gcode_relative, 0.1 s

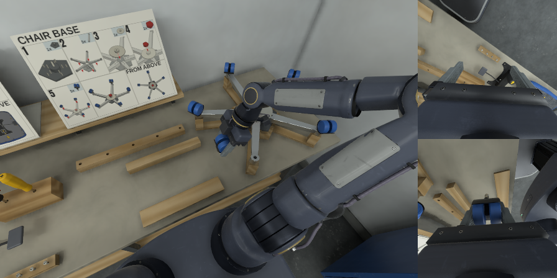R 332 -219 960, 5 42 -91, -99 13 0, 49. L 227 423 1083, 0 0 -100, -48 88 0, 110. Base. Camera 35 -31 1507, 51 -24 -82, -43 -90 0

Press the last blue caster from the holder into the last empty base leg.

T1 G91 G1 X-11.6 Y-23.4 Z3.2 A2.5 B-0.1 C3.9 S39.6
